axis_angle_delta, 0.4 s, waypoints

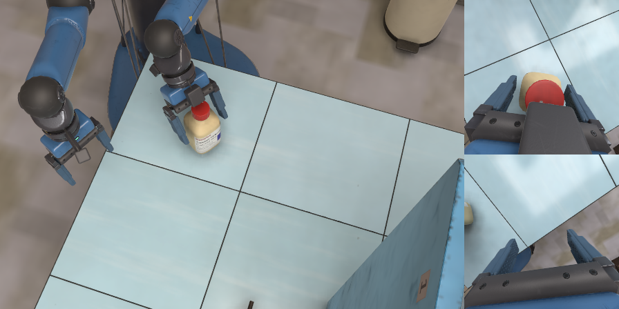R 509 -380 113, 20 8 -98, 33 -94 -1, 94. L 528 -124 86, 52 9 -85, 17 -98 0, 94. Camera 1069 -337 1237, -36 19 -92, 46 89 1

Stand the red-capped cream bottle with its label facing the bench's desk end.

right position: 0.0 0.0 0.0
left position: 0.0 0.0 0.0; gripper: 5.7
